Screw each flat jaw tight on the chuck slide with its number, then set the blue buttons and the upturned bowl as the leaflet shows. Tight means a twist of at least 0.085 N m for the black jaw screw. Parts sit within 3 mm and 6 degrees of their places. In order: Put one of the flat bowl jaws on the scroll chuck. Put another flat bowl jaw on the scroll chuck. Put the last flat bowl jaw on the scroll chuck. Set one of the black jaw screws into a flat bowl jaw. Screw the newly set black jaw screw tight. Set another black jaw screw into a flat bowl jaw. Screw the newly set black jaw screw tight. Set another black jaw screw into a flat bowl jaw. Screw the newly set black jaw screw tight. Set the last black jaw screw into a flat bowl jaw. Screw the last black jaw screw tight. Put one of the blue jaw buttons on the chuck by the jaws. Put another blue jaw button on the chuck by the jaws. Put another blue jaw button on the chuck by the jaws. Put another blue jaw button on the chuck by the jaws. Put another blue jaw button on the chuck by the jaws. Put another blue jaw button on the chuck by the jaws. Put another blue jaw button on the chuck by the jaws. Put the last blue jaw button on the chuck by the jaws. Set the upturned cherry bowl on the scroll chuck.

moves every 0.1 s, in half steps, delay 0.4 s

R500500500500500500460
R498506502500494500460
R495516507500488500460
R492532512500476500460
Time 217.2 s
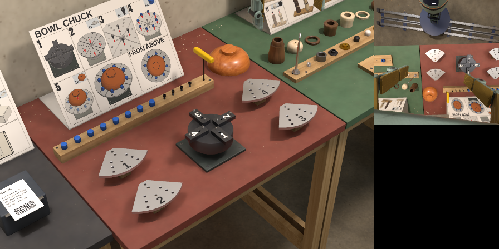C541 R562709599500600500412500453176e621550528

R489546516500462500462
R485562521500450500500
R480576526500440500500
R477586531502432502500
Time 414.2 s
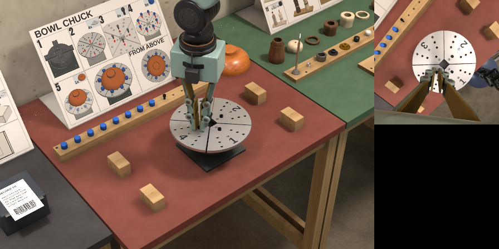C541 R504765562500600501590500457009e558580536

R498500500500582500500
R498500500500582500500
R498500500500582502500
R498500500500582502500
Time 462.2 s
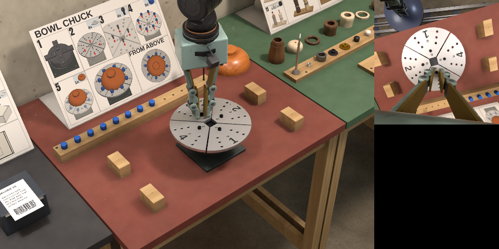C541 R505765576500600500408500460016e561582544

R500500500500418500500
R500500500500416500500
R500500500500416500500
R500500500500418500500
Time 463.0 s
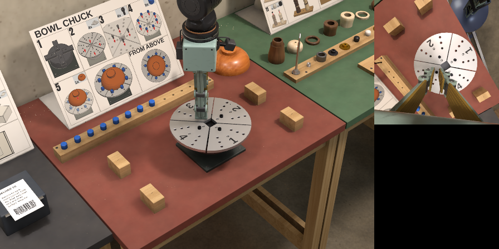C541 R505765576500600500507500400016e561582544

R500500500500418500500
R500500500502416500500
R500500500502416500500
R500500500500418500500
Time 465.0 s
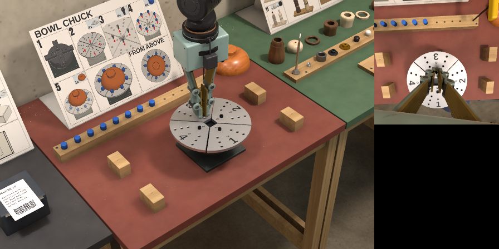C541 R506765576500600500595500531008e561581543

R500502500498584500500
R500502500500582500500
R498502500500582498500
R498502500500582498500
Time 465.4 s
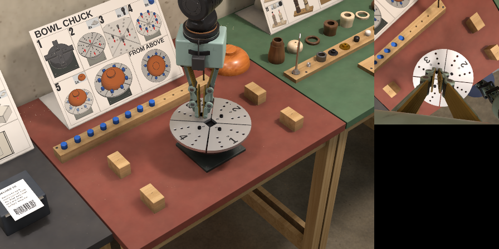C541 R505765576499600500595501470008e561581543

R498502500500582500500
R500502500500582502500
R500502500500582502500
R498502500498584500500
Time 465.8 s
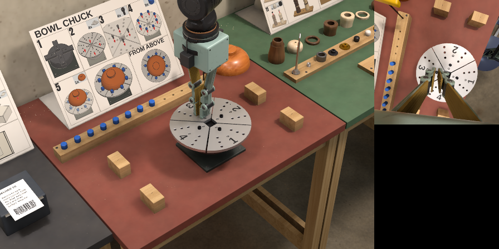C541 R505765576501600500561500421008e561581543

R498502500498584500500
R498502500500582500500
R498502500500582500500
R498502500500584500500
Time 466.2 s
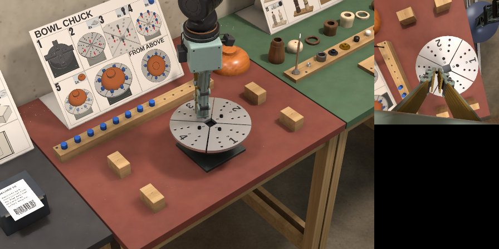C541 R505765576500600500504500400008e561581543

R498502500500584500500
R498502500500582500500
R500502502498582500500
R500502502498582502500
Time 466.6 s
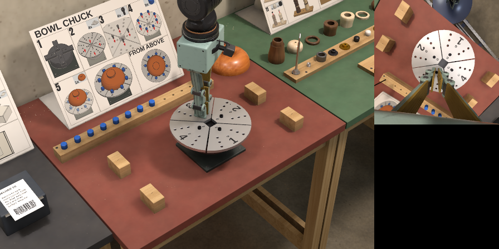C541 R505765576501600500446500416008e561581543

R500500500500584502500
R500502500502582500500
R500502500500582498500
R500502502498584500500
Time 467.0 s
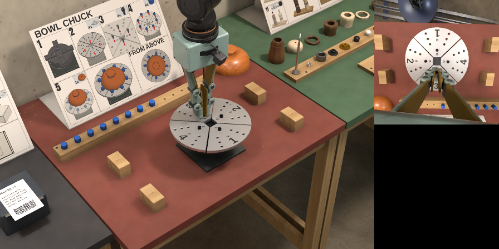C541 R506765576500600499407500462008e561581544

R500502502498584500500
R500502502500582500500
R500502500500582500500
R500502500500582500500
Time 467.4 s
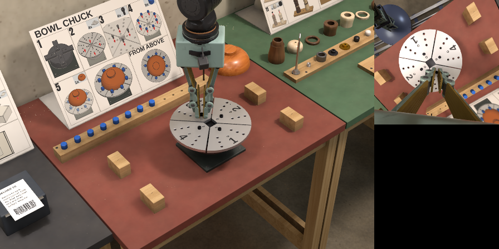C541 R506765576500600499403500523008e561581544

R500502500500582500500
R500502500500584500500
R500502500500584500500
R500502500500582498500
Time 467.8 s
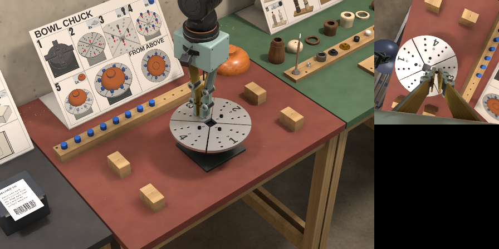C541 R506765576499600499433500574008e561581544

R500502500500582498500
R500502500500582500500
R500500500500560502500
hold
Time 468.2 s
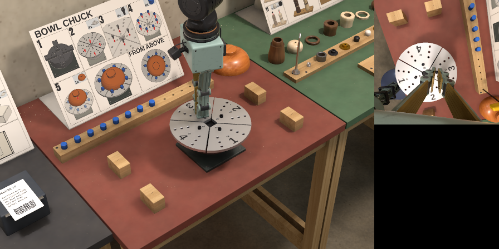C541 R506765576499600500488500599008e561581543

R500500500498504500500
hold
R500500500500500500500
hold
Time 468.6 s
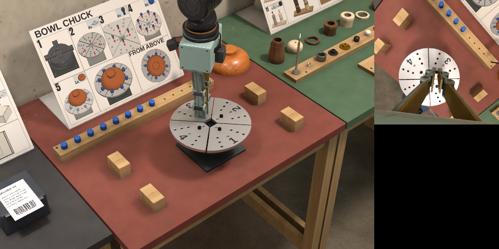C541 R506765576499600500529500596008e561581543

hold
hold
hold
R500502500
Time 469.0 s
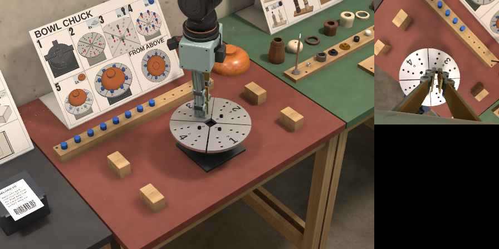C541 R506765576499600500530501595008e561581544

hold
hold
R500502500500500500508
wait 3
R500500500500490500500
R500500500500458500500
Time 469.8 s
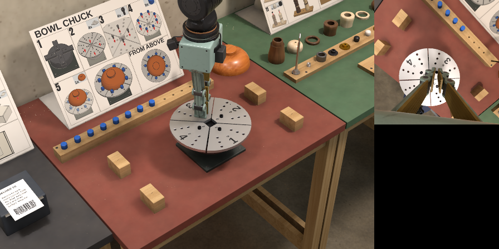C541 R506765576499600500530501596017e561581544

R500500500500430500500
R500500500500418500500
R500500500500416500500
R500500500500416500500
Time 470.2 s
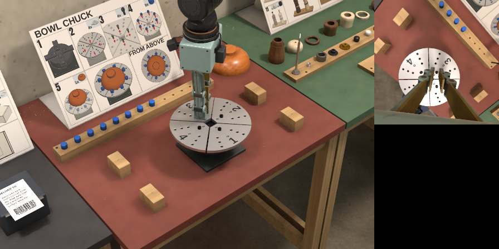C541 R506765576499600500517501598017e561582544

R502500500500418500500
R502500500500418500500
R500500500500418500500
R500500500500416500500
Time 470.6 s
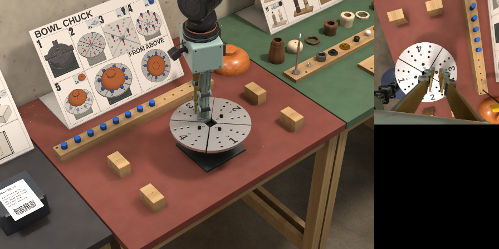C541 R506765576499600499458501591017e561582544

R500500500500416500500
R500500500500416500500
R498500500500418502500
R498500502500418502500
